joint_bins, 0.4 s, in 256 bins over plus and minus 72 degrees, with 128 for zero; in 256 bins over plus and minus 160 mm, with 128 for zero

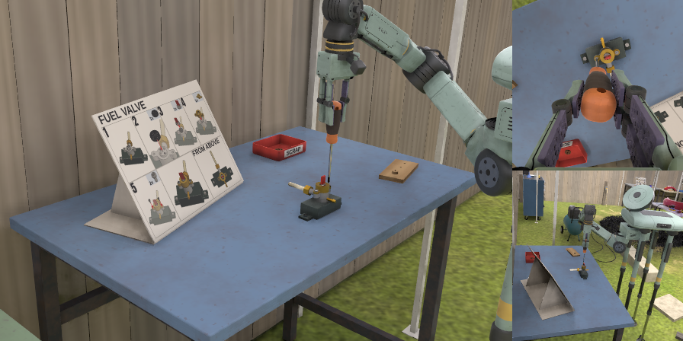R joints 22 114 -57 99 -58 115 -79, 560 223 241, 0 0 -100, 18 98 0, 32. Torso joints 586. Base. Camera -384 1311 631, 70 -63 -35, -66 -75 3

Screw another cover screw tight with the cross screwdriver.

128 128 128 128 128 128 71 0 128 128 128 128
